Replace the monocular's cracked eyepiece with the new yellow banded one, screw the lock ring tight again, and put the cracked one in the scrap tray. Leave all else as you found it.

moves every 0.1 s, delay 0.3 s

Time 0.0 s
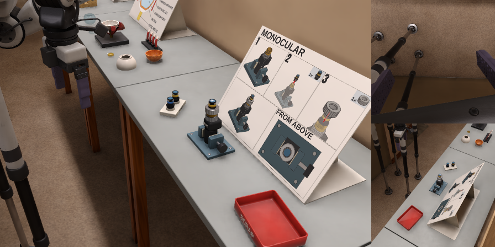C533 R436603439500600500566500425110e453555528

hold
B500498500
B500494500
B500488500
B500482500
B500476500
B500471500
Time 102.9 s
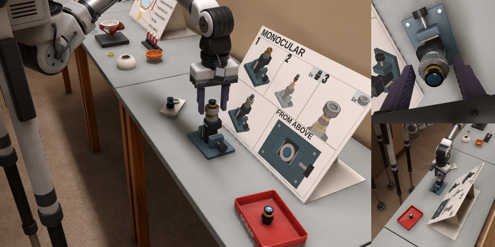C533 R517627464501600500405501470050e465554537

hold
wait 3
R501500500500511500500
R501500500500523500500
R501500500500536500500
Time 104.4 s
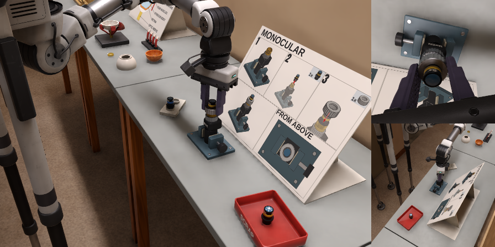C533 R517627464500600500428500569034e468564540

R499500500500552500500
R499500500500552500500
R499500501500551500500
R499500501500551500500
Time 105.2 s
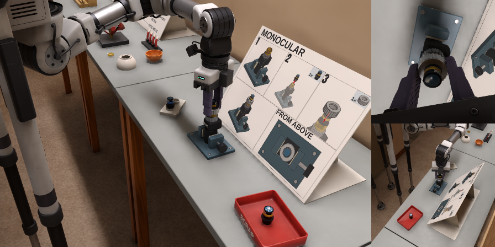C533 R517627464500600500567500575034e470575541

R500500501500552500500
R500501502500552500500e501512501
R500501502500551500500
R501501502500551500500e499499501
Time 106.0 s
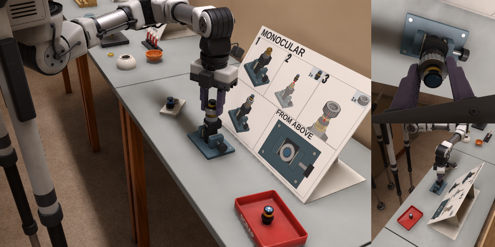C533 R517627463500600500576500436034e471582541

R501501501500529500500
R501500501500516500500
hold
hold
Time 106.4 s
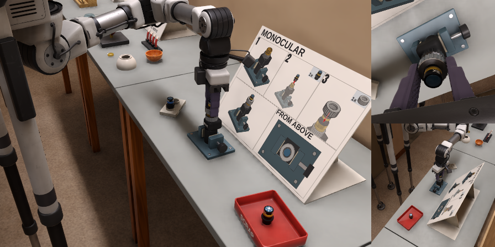C533 R516627464500600500517500401034e471582541

R501500501500507500500
R502500501500515500500
R502500500500519500500
R502500500500519500500e499495501
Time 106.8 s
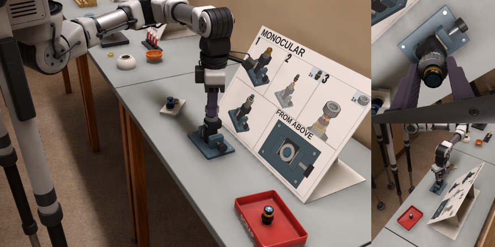C533 R516627464500600500501500400034e471583541

R501500500500518500500e497487501
R501501501500516500500
R501501501500510500500
hold
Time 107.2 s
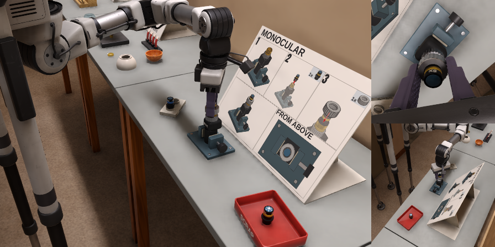C533 R516627464500600500476500403034e471582541

hold
R501501500500505500500
R501501500500511500500
R502501500500513500500
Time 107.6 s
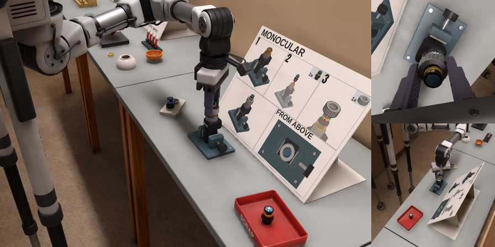C533 R516627464500600500461500408034e471580541

R502501500500513500500
R502501500500512500500
R502501500500509500500
R501501500500505500500
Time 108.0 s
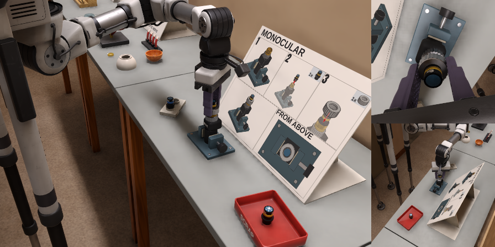C533 R516627464500600500449500414034e471581541

hold
hold
R501501500500504500500
R501501500500509500500
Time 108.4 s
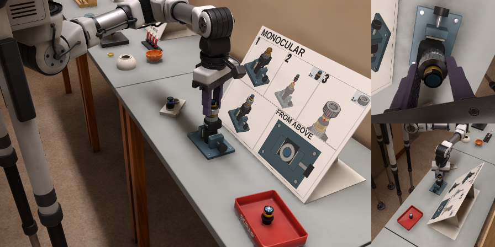C533 R516627464500600500438501422034e471582541

R501501500500511500500
R501501500500511500500
R501501500500510500500
R501501500500508500500
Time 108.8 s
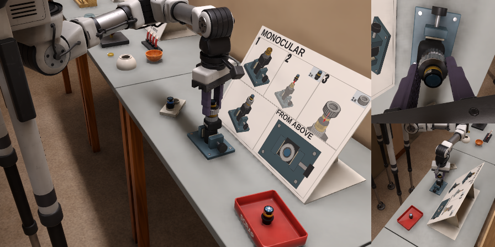C533 R516627464500600500432501426034e471582541

hold
hold
R501501500500500500516
hold
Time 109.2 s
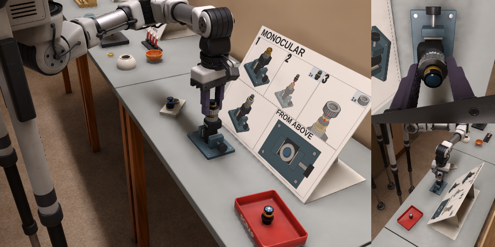C533 R516627464500600500422501437034e471582541

hold
hold
R500500500500498500500
R500499500500489500500
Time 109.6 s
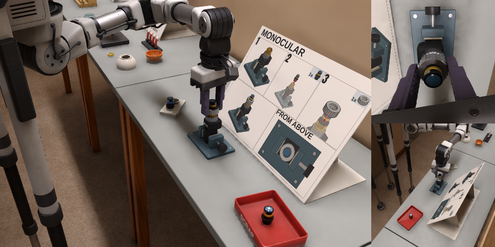C533 R517627464501600500422501438044e471582541

R500499499500477500500
R500500499500462500500
R500500500500451500500
R500500501500447500500
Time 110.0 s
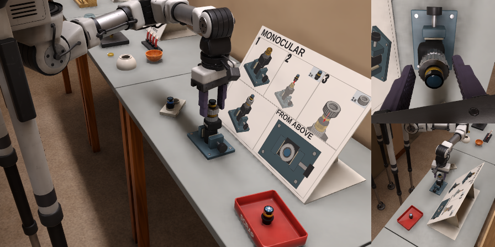C533 R517627464500600500426501433050e471582541

R500500500500446500500
R500499500499445500500
R500499500499445500500
R500500500500446500500
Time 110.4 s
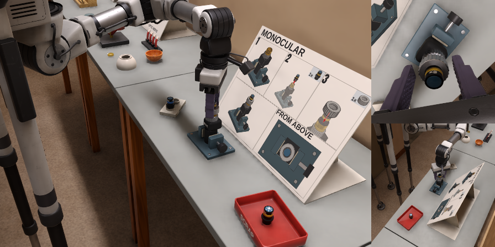C533 R517627464500600501483501401050e471578541

R500500500500446500500
R500500500500446500500
R500500500500445500500
R500499500500445500500
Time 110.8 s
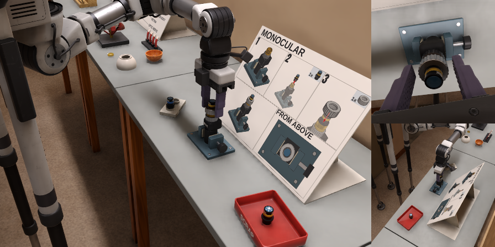C533 R517627464500600500560500420050e470573541

R500499500500448500500
R500500500500457500500
R500500500500469500500
R500500500500483500500
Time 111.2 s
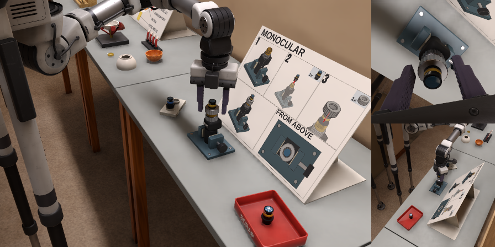C533 R517627464500600500599500489050e468567540

hold
hold
R500500500500500500460
R500500500500500500460
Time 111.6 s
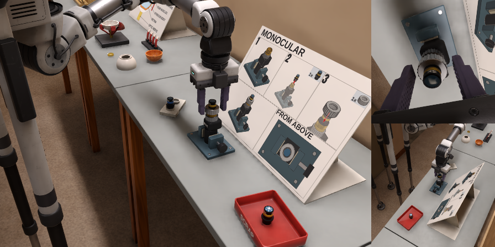C533 R517627464499600500593500536050e468563539

R500500500500500500460
R500500500500500500460
R501500500500500499464
hold
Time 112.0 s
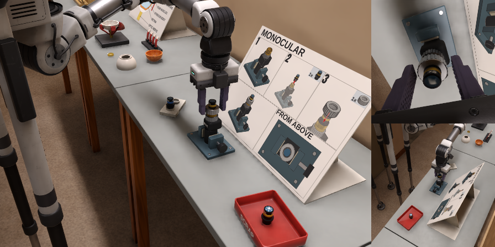C533 R517627464499600500593500537040e468563539

hold
R501500500500500500500
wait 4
R501500500500507500500
R501500500500514500500
R501500501500519500500
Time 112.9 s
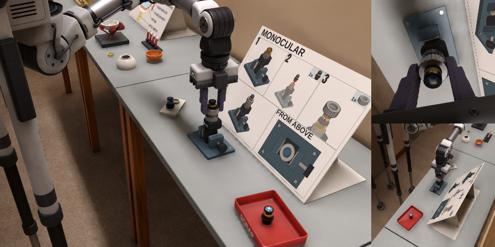C533 R517627464499600500593500537035e468564539

R501500501500521500500
R501500501500519500500
R501500501500515500500
R501500501500509500500
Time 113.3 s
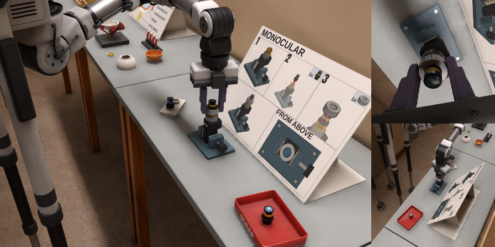C533 R517627464499600500598500517035e468565539

R501500500
hold
hold
R501500500500505499500
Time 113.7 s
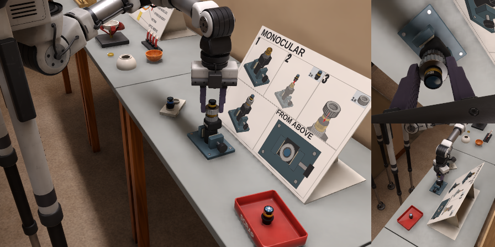C533 R517627464499600500600501500035e468567540

R501501500500509499500
R501501501500510500500
R501501501500509500500
R501501500500506500500
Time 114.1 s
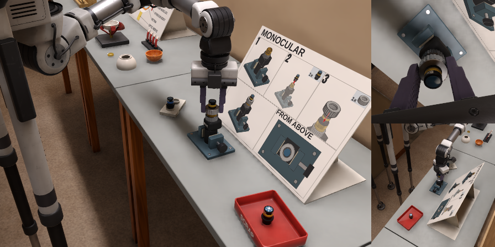C533 R517627464500600500600500496035e468567540

hold
hold
R501500500500501500500
R501499500500500500500
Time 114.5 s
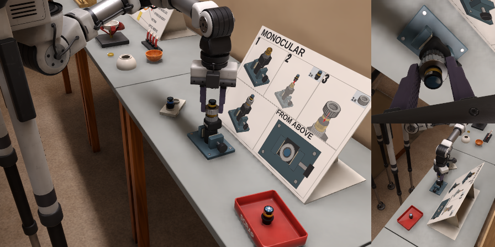C533 R517627464500600500599500487034e468568540

R501497500
hold
R501496500
hold
hold
R501496500500500500521
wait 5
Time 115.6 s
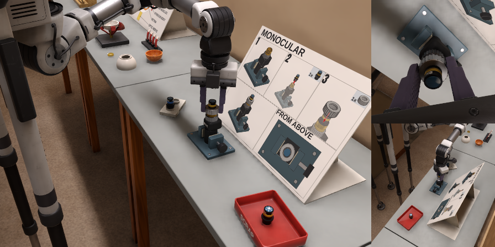C533 R517626464500600500599500487041e468567540

R499496499500500500513
R500489499
R500479499500500500513
R498470497
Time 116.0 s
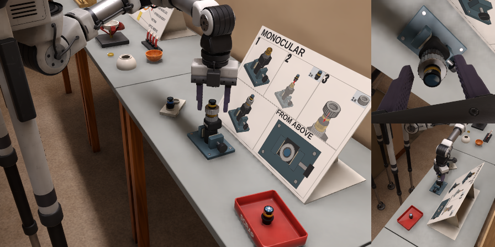C533 R517625464500600500599500487062e468567540

R496463491500500500513
R493460481
R488465471500500500513
R483475463
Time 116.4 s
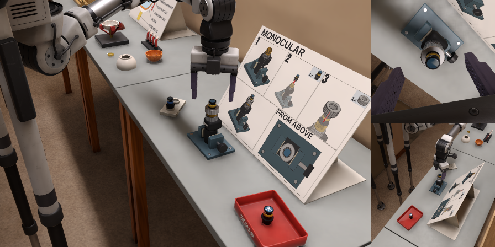C533 R516615463500600500599500487088e468563539

R480485460500500500503
R481492462e520501479
R484496469e521510482
R488499477
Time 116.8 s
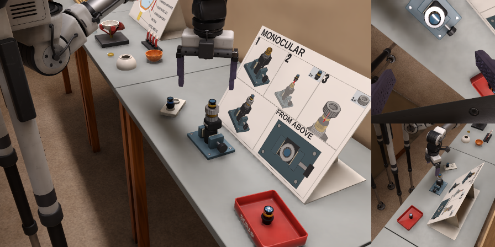C533 R511602450500600500599500487110e470555532

R493500486
R497500494
hold
hold
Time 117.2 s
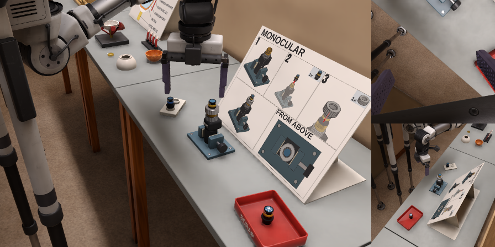C533 R504600438500600500599500487110e477555524

hold
hold
hold
hold
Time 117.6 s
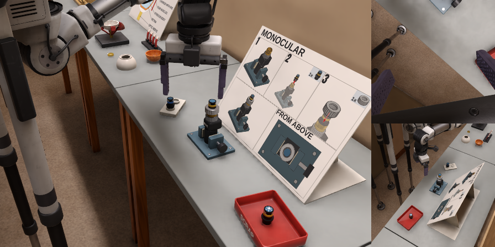C533 R504600437500600500599500487110e478555523

hold
hold
hold
hold
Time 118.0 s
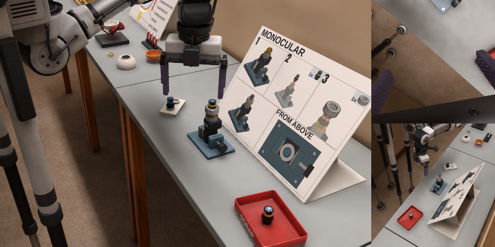C533 R504600437500600500599500487110e478555523

done
